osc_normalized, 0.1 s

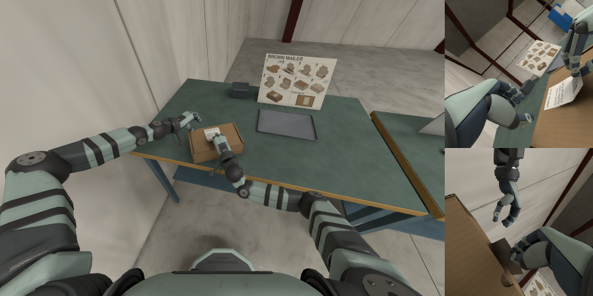R 603 31 964, 83 19 -53, 46 29 84, 0, tips 13 34 104, 17 43 105, 4 41 105, -10 38 101. L 667 125 997, 45 -34 -83, -66 49 -56, 30, tips 13 -18 104, 17 -61 106, 3 -61 105, -10 -61 102. Base. Head 0 50. Camera 133 1 1468, 64 0 -77, 0 -100 0

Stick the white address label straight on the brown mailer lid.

[0.000, 0.000, 0.000, 0.000, 0.000, 0.000, 1.00, 0.000, 0.000, 0.000, 0.000, 0.000, 0.000, 0.000, 0.000, 0.000, 0.000, 0.000, 0.000, 0.059, -0.132, -0.026, 0.000, 0.000, 0.000, 0.25, 0.000, 0.000, 0.000, 0.000, 0.000, 0.000, 0.000, 0.000, 0.000, 0.000, 0.000, 0.000, 0.000, 0.000, 0.000, 0.000, 0.000]
